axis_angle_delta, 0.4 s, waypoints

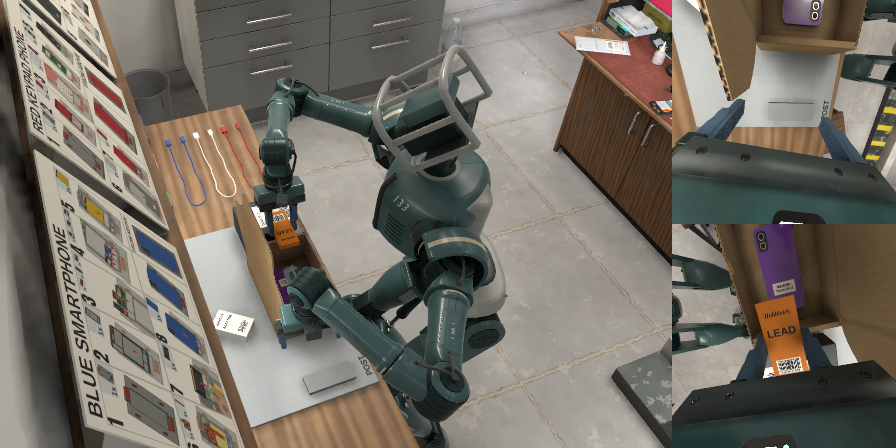R 384 -15 129, -3 20 -98, 97 26 3, 46. L 352 308 138, -4 -14 -99, -100 -8 5, 104. Base. Camera 443 1119 1359, -11 -67 -73, -99 14 3

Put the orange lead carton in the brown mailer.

right position: -1.3 10.3 -3.4; rotation: 0.17 0.99 -0.04 1.2; gripper: 3.6
left position: 11.5 -1.1 -1.9; rotation: -0.58 0.06 -0.81 22.9; gripper: 10.7
base: 0.0 0.0 0.0
